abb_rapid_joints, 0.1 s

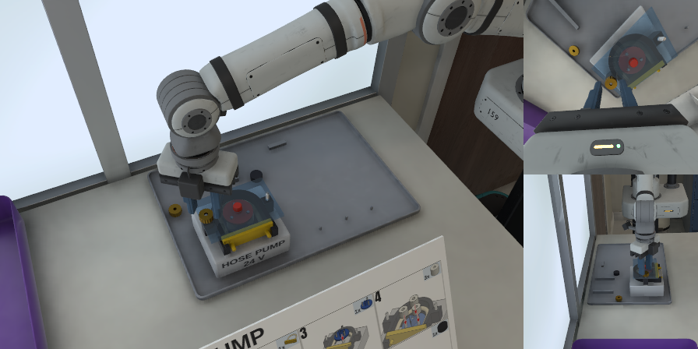R joints 2 65 41 0 75 126, 803 -25 120, 0 0 -100, -79 62 0, 32. Torso joints 480. Camera 926 492 794, -26 -60 -75, -91 41 -1
MoveAbsJ [1.9,64.8,40.8,-0.1,74.7,126.3], vmax, fine, tool0;
g_MoveTo 32.3;
Set_torso [480.0];

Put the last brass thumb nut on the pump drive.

MoveAbsJ [2.2,65.5,38.5,-0.7,76.4,116.6], vmax, fine, tool0;
